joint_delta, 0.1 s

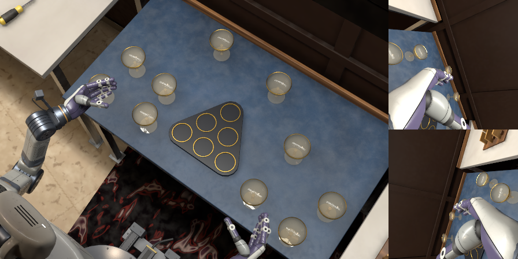R joints 5 25 45 135 -115 74 -81, 462 -379 1095, 69 71 15, 70 -60 -40, 96, tips 15 -12 123, 21 106 124, 4 106 125, -13 107 122, -28 104 102. L joints 19 20 3 140 30 -74 121, 528 182 1104, 62 -77 13, -74 -52 41, 96, tips 15 12 123, 21 -106 124, 4 -106 125, -13 -107 122, -28 -104 102. Torso joints 619. Base. Camera 148 -522 2560, 28 27 -92, 60 -80 -5

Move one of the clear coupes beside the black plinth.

R502500494495496498499500 L501499498494499503498500 B536500491
